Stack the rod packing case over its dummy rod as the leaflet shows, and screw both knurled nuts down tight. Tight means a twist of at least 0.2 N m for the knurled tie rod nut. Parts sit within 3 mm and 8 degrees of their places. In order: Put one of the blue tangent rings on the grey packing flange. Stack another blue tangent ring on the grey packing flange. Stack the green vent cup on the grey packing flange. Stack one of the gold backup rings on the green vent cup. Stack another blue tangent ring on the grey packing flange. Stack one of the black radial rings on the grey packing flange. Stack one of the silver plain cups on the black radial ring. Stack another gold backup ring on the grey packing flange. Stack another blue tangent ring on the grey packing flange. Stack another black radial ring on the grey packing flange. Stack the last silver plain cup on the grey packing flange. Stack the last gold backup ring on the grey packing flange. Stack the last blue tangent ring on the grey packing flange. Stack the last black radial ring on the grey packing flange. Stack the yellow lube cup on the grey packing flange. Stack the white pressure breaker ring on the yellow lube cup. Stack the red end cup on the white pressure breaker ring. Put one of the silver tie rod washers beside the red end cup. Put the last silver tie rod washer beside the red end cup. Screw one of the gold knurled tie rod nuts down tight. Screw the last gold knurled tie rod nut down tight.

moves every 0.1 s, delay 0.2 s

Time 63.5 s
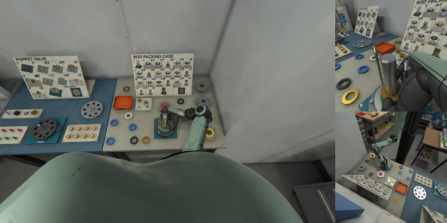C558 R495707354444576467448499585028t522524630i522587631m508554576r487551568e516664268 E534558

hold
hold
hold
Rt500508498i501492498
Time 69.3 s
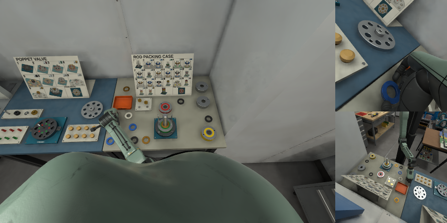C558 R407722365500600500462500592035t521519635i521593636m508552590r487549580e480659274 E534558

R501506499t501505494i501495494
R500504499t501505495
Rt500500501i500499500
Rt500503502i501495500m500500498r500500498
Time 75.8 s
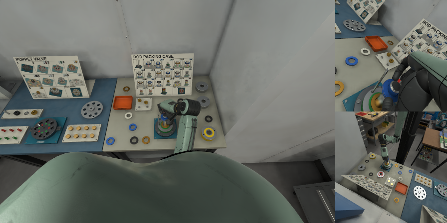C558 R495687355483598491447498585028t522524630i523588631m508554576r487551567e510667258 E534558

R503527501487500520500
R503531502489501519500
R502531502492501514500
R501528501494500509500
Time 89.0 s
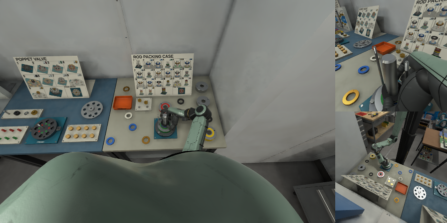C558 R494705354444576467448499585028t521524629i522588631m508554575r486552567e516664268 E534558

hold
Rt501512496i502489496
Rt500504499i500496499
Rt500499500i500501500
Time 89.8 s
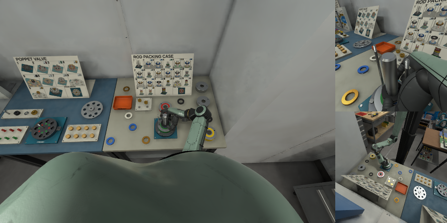C558 R494705355444576468448498585029t521523630i522588631m508554575r486552567e516664268 E534558

Rt498493509i498506509m500499504r500498504
Rt496493512i498507512m500498508r500499506
Rt498497509m500499510r500499506
Rt498500504i499502504m500499508r500499507
Rm500500506
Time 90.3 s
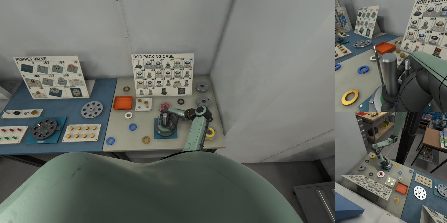C558 R494705354444577468448498585040t518515640i520597642m508552581r486551572e516664268 E534558

Rt500501500m500500504r501498505
Rt502498500
R500498500
R500493500500500498500r500500501
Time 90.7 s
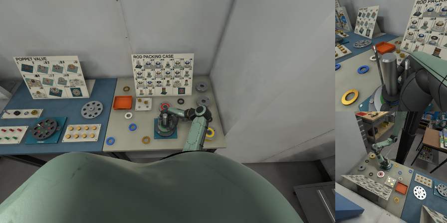C558 R494705354444577468448498585039t518516642i519598644m508552589r486549578e516664268 E534558

R500488500502500496500
R499480500505500492500
R497473499508500487500
R496472498511500482500
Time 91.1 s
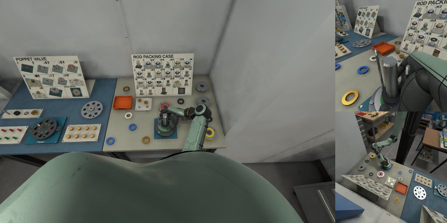C558 R494702355447579469448498585042t519514642i519598644m508552589r487548580e516665267 E534558

R496473498514500478500
R496474497514499478500
R495474496513500479500t500499502i500501502
R498473498509503483500t500497505i500504506
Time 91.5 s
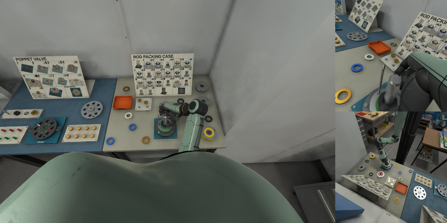C558 R495691355470594484448498585042t520514642i519598644m508552590r487549580e511666261 E534558

R505473503506508489500t499494505i501504505
R515478511503515496500t498491504i501509504
R524484517500522501500t499490502i500511501
R529489520498527504500t502488501i500512500
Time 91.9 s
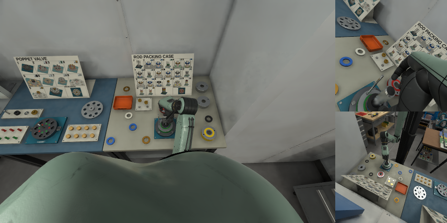C558 R497678357494600500455498589049t519509647i519602649m508552589r487549580e510667260 E534558

R530493522499530504500t502488500i500510500
R530498522500531504500t501489499i500510499
R531502521500531504500
R531508521501532504500t500497500
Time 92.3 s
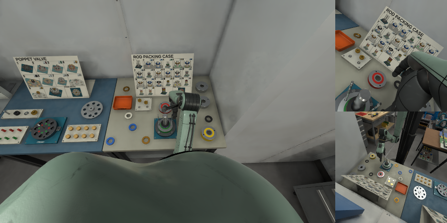C558 R509674365489599501496498600072t520494649i519618650m508552589r487549580e510666265 E534558

R529514521501532504500
R527518519502532504500
R526520519503532503500
R525521518503531502500
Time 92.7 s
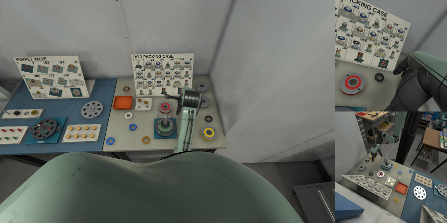C558 R521677374484598507538499593079t520489648i519622649m508552589r487549580e511665267 E534558

R526521517503531502500
R526522517504532502500
R526522518504532502500
R525521518504532502500
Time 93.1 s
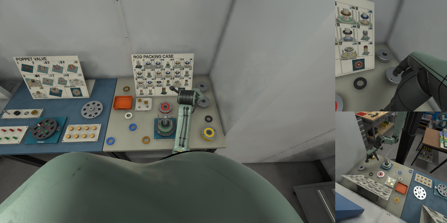C558 R533685382485597519576499564079t520490648i519623649m508552589r487549580e511664270 E534558

R525519518505532501500
R525519517504531500500
R524519517504530500500
R521518517504528499500
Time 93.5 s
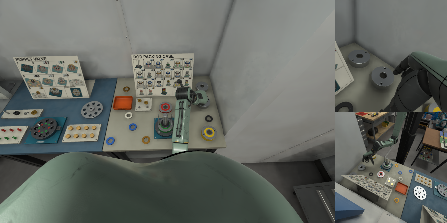C558 R546695392495595532599500515079t520490648i519623649m508552589r487549580e511660283 E534558

R518517515503525499500
R517516513503522499500
R516513511502520499500
R514510510502518499500
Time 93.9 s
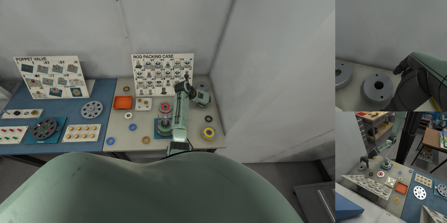C558 R555702399510593537597500475079t520490648i519623649m508552589r487549580e512652298 E534558

R512509510502516499500
R510508509502513499500
R507505506501509500500
R504503502500505500500
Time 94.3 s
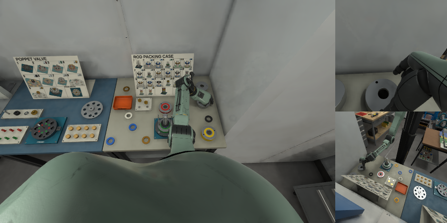C558 R561707403520591536588500452079t520490648i519623649m508552589r487549580e513643309 E534558

hold
hold
hold
R500503501
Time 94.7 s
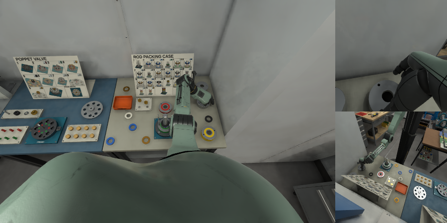C558 R564709405524591535583500445079t520490648i519623649m508552589r487549580e514637316 E534558

R500507501
R500512501
R499515500
R499513500
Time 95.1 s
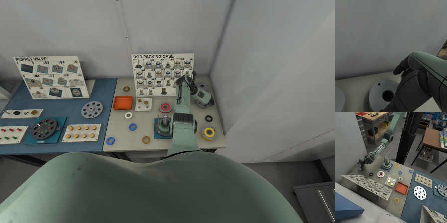C558 R564711405524591535583500445079t520490648i519623649m508552589r487549580e514635318 E534558

R499509500
hold
hold
R500500500t500503500i500495501
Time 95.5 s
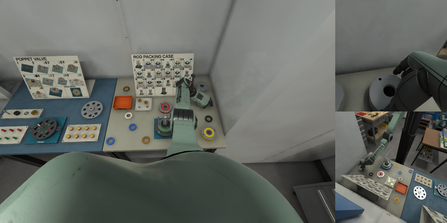C558 R563716405524591535583500445079t520490648i519623649m508552589r487549580e514633320 E534558

Rt500506500i500492501
Rt499509500i500489501
R500500500t499510500i500490500
Rt500510500i500490500
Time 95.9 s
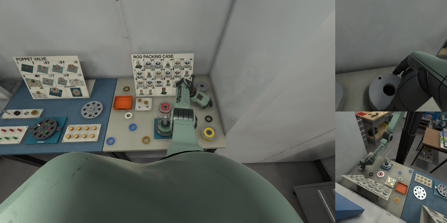C558 R563716405523591535583500445072t520493649i519617650m508552589r487549580e514633320 E534558

Ri500502500
Rt501512501i501489501m500500499r500500499
Rt501524501i502476501m500500496r500500496
Rt502533499i503464499
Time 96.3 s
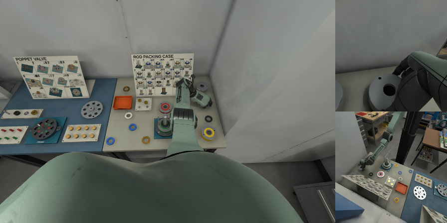C558 R563716405523591535583500445061t519502648i519613650m508552589r487549580e514632320 E534558

Rt501532499m500500496r500500496
Rt501533498i502464498m500500496r500500497
Rm500500496r500500497
Rm500500496r500500497
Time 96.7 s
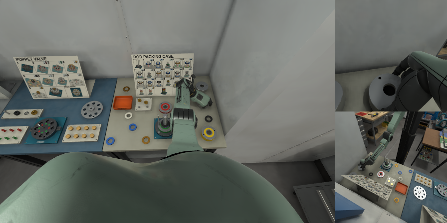C558 R563716405523591535583500445060t519503649i520610650m508552584r487549575e514633320 E534558

Rt502534498i503465498m500500496r500501497
hold
R500497500m500500497r500501497
R500493500
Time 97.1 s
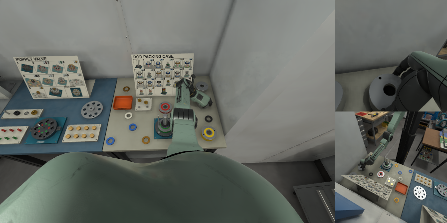C558 R563716405523591535583500445060t519503649i519610650m508552579r487549571e514633320 E534558

R500487500m500501498r500501498
R500482500
R499479500m500502499r500502499
R499481499
